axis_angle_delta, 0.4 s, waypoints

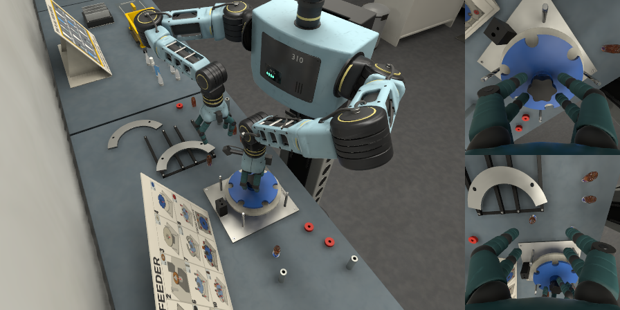R 281 -134 1002, 0 0 -100, -94 34 -1, 69, tips 18 -43 131, 19 43 131, -19 43 131, -19 -43 131. L 306 61 959, -1 -1 -100, -87 -50 1, 44, tips 19 30 131, 19 -30 131, -19 -30 131, -19 30 131. Base. Camera 749 446 1753, -45 -48 -76, -72 70 -2

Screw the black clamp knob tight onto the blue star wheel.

right position: 0.0 0.0 0.0; gripper: 7.0; index: 0.0 0.0 0.0; middle: 0.0 0.1 0.0; ring: 0.0 0.0 0.0
left position: 0.0 0.0 0.0; rotation: 0.06 -0.09 0.99 0.5; gripper: 3.4; thumb: 0.0 -0.5 0.0; index: 0.0 0.5 0.0; middle: 0.0 0.5 0.0; ring: 0.0 -0.5 0.0
base: 0.0 0.0 0.0
